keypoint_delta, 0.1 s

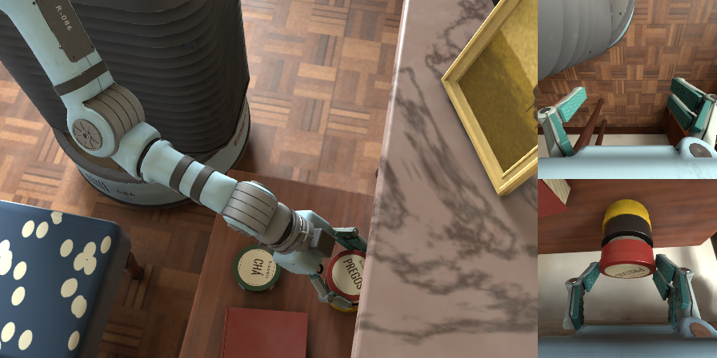R 99 903 237, 65 73 -21, 31 0 95, 84. L -50 939 953, 0 100 0, 21 0 98, 120. Camera 1470, -3 91 41, 100 3 0

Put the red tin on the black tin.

R500509500504500513496501487 L500500500
